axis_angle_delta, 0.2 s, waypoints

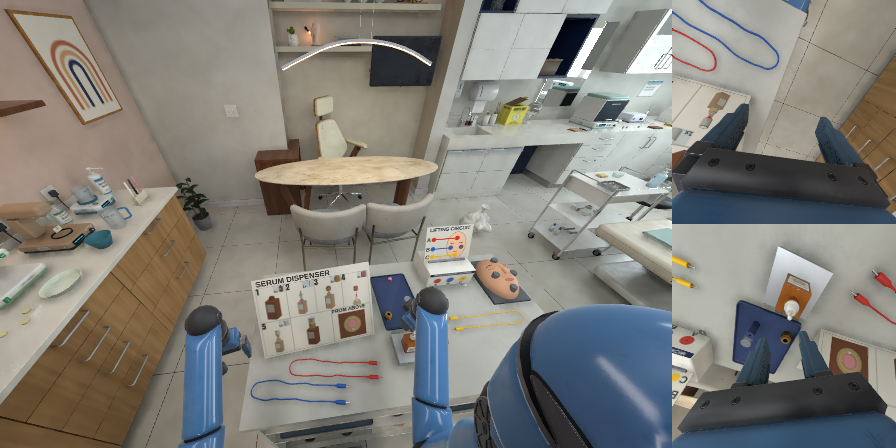R 398 -384 153, 24 -8 -97, -34 92 -17, 41. L 471 197 144, 0 0 -100, 0 100 0, 94. Base. Camera 112 -26 900, 74 -24 -63, -31 -95 0

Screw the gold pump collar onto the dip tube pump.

right position: 1.1 0.1 -0.1; rotation: -0.17 0.24 0.95 8.4
left position: 0.0 0.0 0.0
base: 0.0 0.0 0.0
